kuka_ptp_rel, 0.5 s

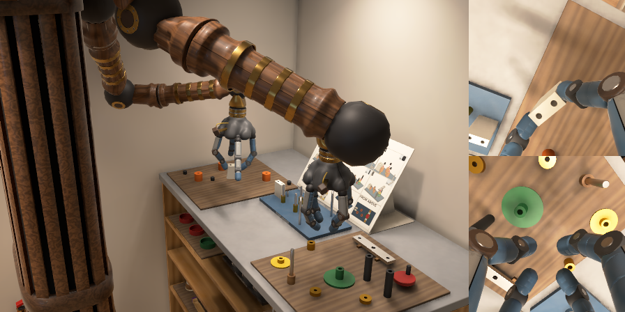R joints 59 69 -114 115 60 -79 -27, 540 -235 161, 0 0 -100, 0 100 0, 40, tips 0 -30 179, 30 0 179, 0 30 179, -30 0 179. L joints 75 42 -100 111 46 -102 16, 526 287 137, -8 -2 -100, -93 36 7, 38, tips 0 30 178, 127 0 172, 0 -28 178, -129 0 171. Torso joints 604. Base. Camera -222 -1219 826, 41 83 -36, 89 -45 -1

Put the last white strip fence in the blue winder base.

R: PTP_REL {A1 0.01, A2 0.03, A3 0.02, A4 0.05, A5 0.02, A6 -0.03, A7 0.02}
R: GRIP(39.2)
L: PTP_REL {A1 -3.88, A2 -4.88, A3 6.00, A4 -2.02, A5 -6.28, A6 -0.82, A7 16.64}
L: GRIP(22.7)
